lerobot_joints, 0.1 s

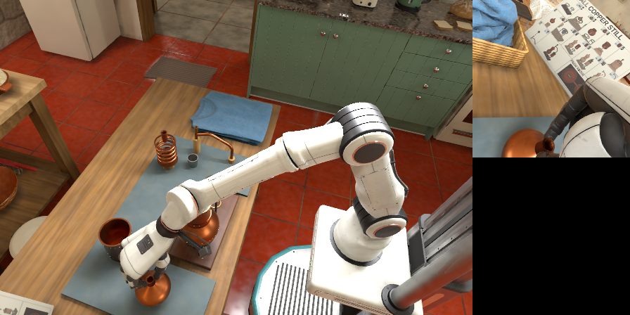R joints -21 24 104 41 28 -76, 629 310 114, 3 3 -100, 64 77 4, 6, tips 22 46 176, 22 85 178, 9 62 104, -14 58 92, -30 56 83. Torso joints 512. Base. Camera 376 557 998, 12 -65 -75, -96 -27 7
{"j1.pos": -20.8, "j2.pos": 23.5, "j3.pos": 104.1, "j4.pos": 41.0, "j5.pos": 28.2, "j6.pos": -76.2, "grip.pos": 4, "thumb_x.pos": 21.5, "thumb_y.pos": 46.4, "thumb_z.pos": 176.5, "index_x.pos": 22.3, "index_y.pos": 84.5, "index_z.pos": 178.0, "middle_x.pos": 9.1, "middle_y.pos": 62.2, "middle_z.pos": 103.6, "ring_x.pos": -13.9, "ring_y.pos": 57.6, "ring_z.pos": 91.9, "little_x.pos": -30.2, "little_y.pos": 55.8, "little_z.pos": 82.9, "t1.pos": 511.5, "forward.pos": 0.0, "left.pos": 0.0, "turn_left.pos": 0.0}

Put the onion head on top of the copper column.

{"j1.pos": -20.8, "j2.pos": 23.5, "j3.pos": 104.1, "j4.pos": 41.0, "j5.pos": 28.2, "j6.pos": -76.2, "grip.pos": 0, "thumb_x.pos": 23.5, "thumb_y.pos": 70.9, "thumb_z.pos": 168.7, "index_x.pos": 26.3, "index_y.pos": 61.0, "index_z.pos": 169.1, "middle_x.pos": 9.1, "middle_y.pos": 61.5, "middle_z.pos": 99.0, "ring_x.pos": -13.9, "ring_y.pos": 57.5, "ring_z.pos": 87.9, "little_x.pos": -29.1, "little_y.pos": 56.7, "little_z.pos": 79.0, "t1.pos": 511.6, "forward.pos": -0.3, "left.pos": -0.1, "turn_left.pos": 0.0}
